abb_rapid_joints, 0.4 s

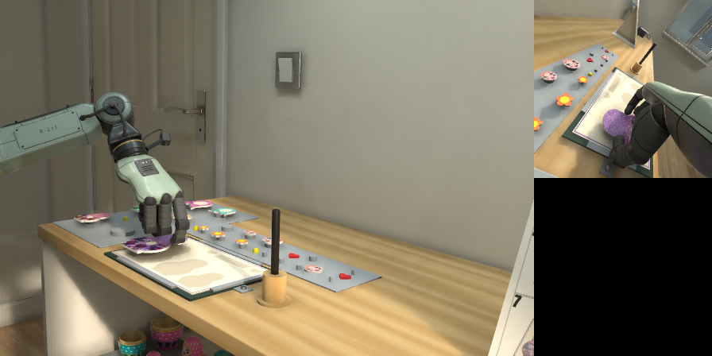R joints 39 11 97 -34 -91 69, 417 -410 823, 8 -3 -100, -38 -92 0, 31, tips 22 22 131, 22 90 132, 8 54 76, -14 51 67. Torso joints 658. Camera -414 -1090 1140, 86 48 -18, 49 -87 3
MoveAbsJ [38.9,10.6,97.4,-34.1,-91.3,69.1], vmax, fine, tool0;
g_MoveTo 30.9;
Set_thumb [21.7,22.0,131.0];
Set_index [21.9,90.2,132.3];
Set_middle [7.8,53.7,76.2];
Set_ring [-13.6,51.5,67.4];
Set_torso [658.4];

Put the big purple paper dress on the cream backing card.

MoveAbsJ [40.2,10.9,96.0,-34.0,-89.4,68.8], vmax, fine, tool0;
g_MoveTo 15.8;
Set_thumb [21.7,28.1,129.4];
Set_index [22.7,84.8,130.8];
Set_middle [7.8,53.8,76.1];
Set_ring [-13.6,50.6,67.9];
